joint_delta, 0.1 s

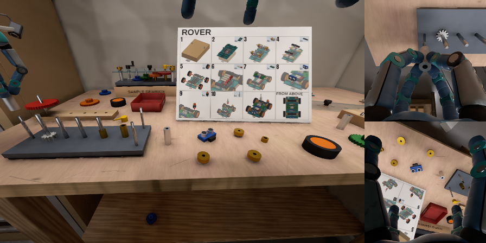R joints 93 17 -47 96 93 -115 8, 354 18 247, 0 0 -100, 0 100 0, 126, tips 0 -73 123, 72 0 123, 0 72 123, -72 0 123. L joints 28 121 -35 132 -71 66 7, 284 446 133, 0 0 -100, 92 -39 0, 10, tips 0 11 123, 12 0 123, 0 -12 123, -11 0 123. Torso joints 404. Base. Head 19 29. Camera 163 30 203, 83 29 -48, 33 -94 0

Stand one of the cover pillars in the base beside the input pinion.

L495495498502490495505490t500489494i484500491m500517490r516500491
